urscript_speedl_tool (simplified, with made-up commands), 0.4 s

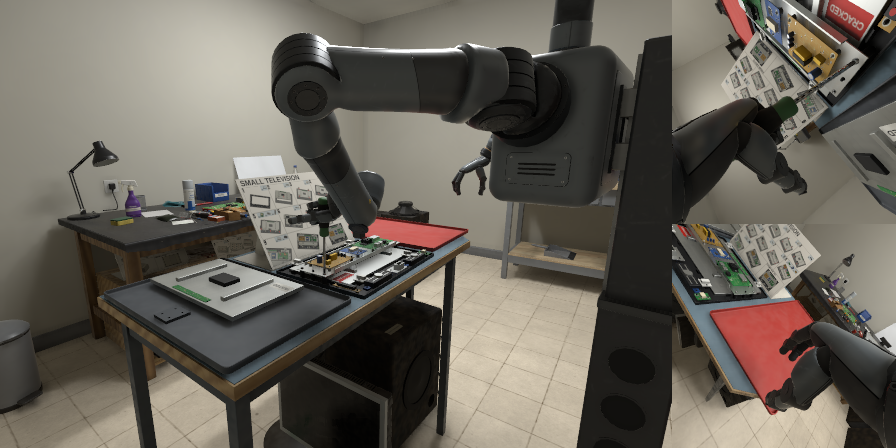R 505 186 1373, 0 100 0, -98 0 22, 63, tips 16 7 123, 27 86 125, 6 86 125, -16 86 121. L -96 194 917, -96 27 11, -17 -22 -96, 26, tips 16 6 124, 24 -37 70, 6 -37 67, -13 -38 58. Base. Camera 370, 0 22 98, 100 1 0

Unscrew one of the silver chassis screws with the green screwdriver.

right: speedl(in_tool([0.000, 0.000, 0.000, 0.00, 0.00, 0.00]), a=5)
right: rq_move(90)
right: set_thumb([0.000, 0.000, 0.000])
right: set_index([0.000, 0.000, 0.000])
right: set_middle([0.000, 0.000, 0.000])
right: set_ring([0.000, 0.000, 0.000])
left: speedl(in_tool([0.007, 0.029, 0.000, -0.47, 0.11, -0.14]), a=5)
left: rq_move(184)
left: set_thumb([0.000, 0.000, 0.000])
left: set_index([0.000, 0.000, 0.000])
left: set_middle([0.000, 0.000, 0.000])
left: set_ring([0.000, 0.000, 0.000])
set_base([0.000, 0.000, 0.000])
